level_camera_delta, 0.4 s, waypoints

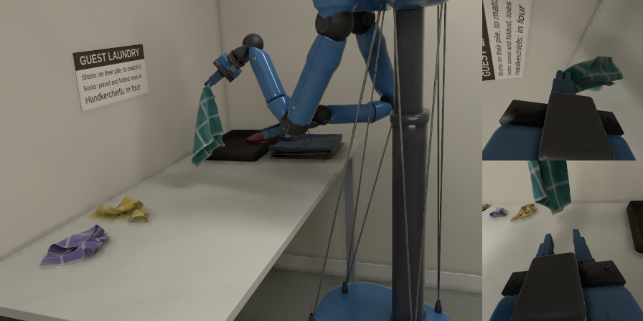R 61 423 1901, -97 24 0, 0 0 100, 40. L -135 216 1886, -77 59 25, 60 80 -3, 2. Base. Camera 601, -2 27 96, 100 8 0

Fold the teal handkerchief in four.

R500500500500500500500 L500499500500500499498 B500500500
